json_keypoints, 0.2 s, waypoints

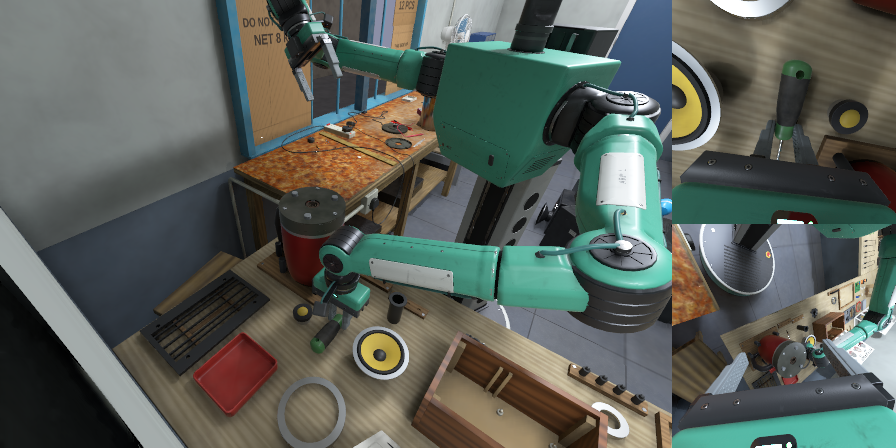R 488 -209 415, -19 56 -80, -26 76 60, 110. L 622 164 19, 0 0 -100, 46 -89 0, 26. Base. Camera 837 516 602, -39 -69 -61, -88 46 4
{"right": {"points": [511.0, -276.9, 511.7, 505.6, -258.5, 376.6, 471.4, -159.8, 453.9]}, "left": {"points": [621.8, 164.4, 138.6, 632.3, 143.6, 18.6, 611.1, 185.0, 18.6]}, "base": [0.0, 0.0, 0.000]}

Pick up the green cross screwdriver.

{"right": {"points": [511.3, -265.0, 520.4, 506.2, -247.7, 385.1, 470.8, -148.7, 461.6]}, "left": {"points": [621.9, 164.5, 138.2, 626.3, 155.6, 18.2, 617.2, 173.4, 18.2]}, "base": [0.0, -0.1, 0.000]}
